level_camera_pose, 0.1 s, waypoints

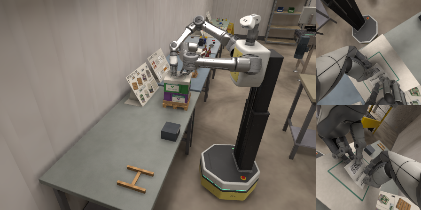R 144 699 1692, 0 100 0, -8 0 -100, 12, tips 16 36 135, 25 64 135, 7 65 135, -11 66 131. L 207 687 1677, -68 71 19, -69 -71 15, 0, tips 17 -41 134, 26 -57 135, 7 -59 135, -11 -46 60. Base. Camera 986, 0 51 86, 100 0 0
R536675673500600500492500400012t500500500i500500500m500500500r500500500 L552672669432571519431429515000t500500500i500500500m500500500r500500500 B500500500

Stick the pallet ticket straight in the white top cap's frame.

R536675673500600499492499400013i500504500 L552671669432571519431429515004t500504500i500496500m500497500r500501501
